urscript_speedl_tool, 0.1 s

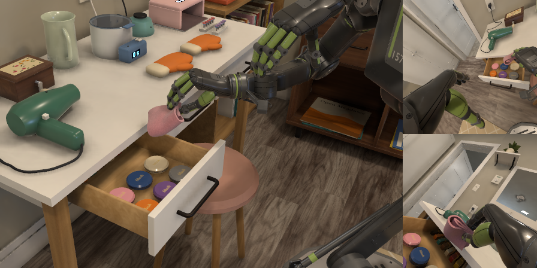R -35 519 904, -77 62 -13, -61 -78 -13, 8, tips 17 30 126, 22 53 126, 4 51 127, -13 48 122, -27 49 110. L 170 321 728, 0 100 0, 96 0 28, 96, tips 15 12 123, 21 -106 124, 4 -106 125, -13 -107 122, -28 -104 102. Camera 706, 3 55 83, 100 -5 0

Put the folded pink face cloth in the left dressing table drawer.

speedl(in_tool([0.163, 0.055, 0.153, 0.02, 0.58, -0.46]), a=5) # right
rq_move(253) # right
set_thumb([0.000, 0.000, 0.000]) # right
set_index([0.000, 0.000, 0.000]) # right
set_middle([0.000, 0.000, 0.000]) # right
set_ring([0.000, 0.000, 0.000]) # right
set_little([0.000, 0.000, 0.000]) # right
speedl(in_tool([0.000, 0.000, 0.000, 0.00, 0.00, 0.00]), a=5) # left
rq_move(0) # left
set_thumb([0.000, 0.000, 0.000]) # left
set_index([0.000, 0.000, 0.000]) # left
set_middle([0.000, 0.000, 0.000]) # left
set_ring([0.000, 0.000, 0.000]) # left
set_little([0.000, 0.000, 0.000]) # left
